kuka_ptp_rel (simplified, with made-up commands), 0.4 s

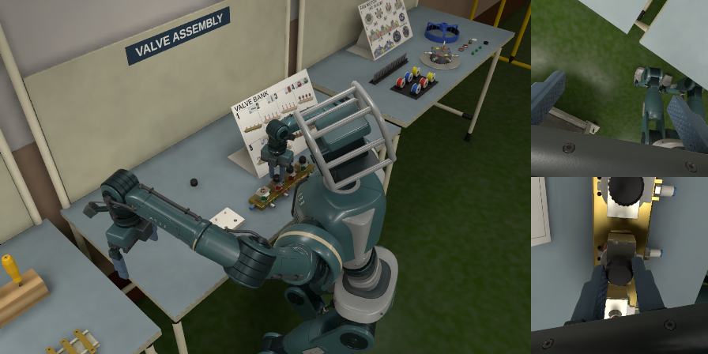R joints 79 72 -75 135 91 -96 155, 317 -264 896, -1 0 -100, -100 5 1, 27. L joints -9 136 20 77 134 -103 5, 394 427 1189, 0 0 -100, 0 -100 0, 110. Torso joints 317. Base. Camera -145 960 2039, 29 -69 -66, -92 -38 0

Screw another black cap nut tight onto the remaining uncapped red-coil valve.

R: PTP_REL {A1 2.25, A2 -0.04, A3 -2.36, A4 0.17, A5 0.18, A6 0.31, A7 -34.36}
R: GRIP(38.9)
L: PTP_REL {A1 0.04, A2 0.03, A3 0.01, A4 -0.04, A5 0.02, A6 -0.06, A7 -0.01}
